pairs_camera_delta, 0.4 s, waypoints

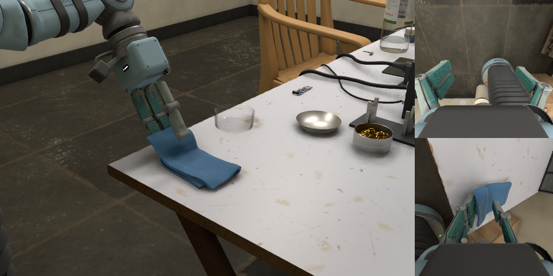R -56 -8 802, 43 90 -3, 56 -29 -78, 36. L -355 -428 1133, -1 89 45, 74 31 -60, 120. Camera 395, 0 -89 -45

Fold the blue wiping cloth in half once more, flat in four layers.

R: position x=-22 y=-14 z=+11 rotation rx=+4.2 ry=-2.5 rz=+3.8 grip=+15
